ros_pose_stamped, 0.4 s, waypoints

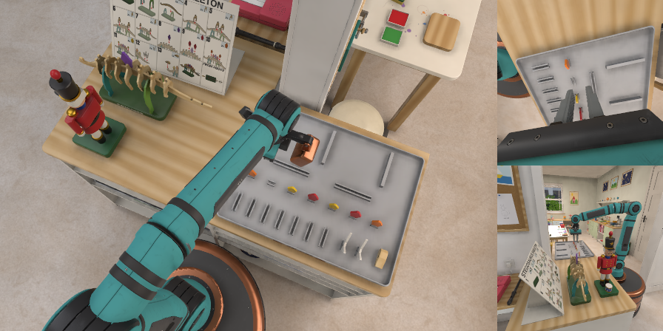R 530 -94 165, 0 1 -100, 100 1 0, 22. Base. Camera 135 -189 1146, 32 13 -94, 39 -92 1
pose: {position: {x: 0.5305, y: -0.0938, z: 0.1654}, orientation: {x: -0.703, y: -0.711, z: -0.003, w: 0.003}}
gripper: {position: 0.0222}
base: {forward: 0.0000, left: 0.0000, turn_left: 0.000}

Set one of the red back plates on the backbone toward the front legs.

pose: {position: {x: 0.5005, y: -0.2464, z: 0.1154}, orientation: {x: -0.706, y: -0.708, z: -0.001, w: 0.000}}
